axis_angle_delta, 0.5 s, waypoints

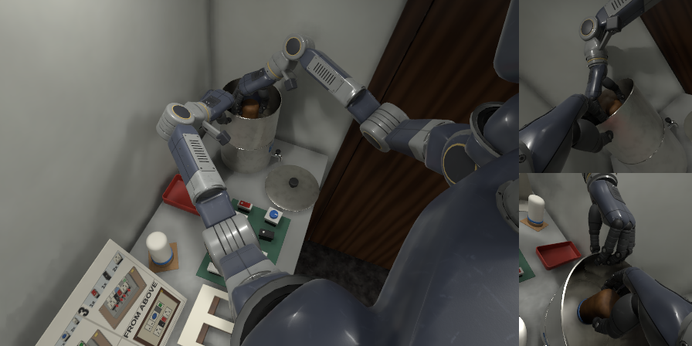R 636 -214 944, 0 0 -100, 59 81 0, 48, tips 14 14 124, 21 77 126, 4 79 126, -13 70 122, -28 71 109. L 626 -129 970, 15 -44 -88, -28 84 -47, 0, tips 14 -39 124, 20 -53 125, 3 -56 125, -13 -67 122, -27 -78 108. Base. Camera 100 284 1638, 40 -43 -81, -64 -76 9

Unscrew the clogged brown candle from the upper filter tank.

right position: -0.1 0.0 0.1; rotation: -0.17 0.87 -0.46 0.3; gripper: 7.6; thumb: 0.1 -1.3 0.0; index: 0.0 1.5 0.0; middle: 0.0 1.4 -0.1; ring: 0.0 2.0 0.0; little: 0.1 1.9 0.0
left position: 0.1 0.1 -0.1; rotation: -0.37 0.60 0.71 0.8; gripper: 0.0; thumb: 0.5 -2.5 -1.1; index: -0.1 1.0 -0.4; middle: 0.2 1.3 -0.7; ring: 0.0 0.5 -0.1; little: 0.1 0.4 0.0
base: 0.0 0.0 0.0
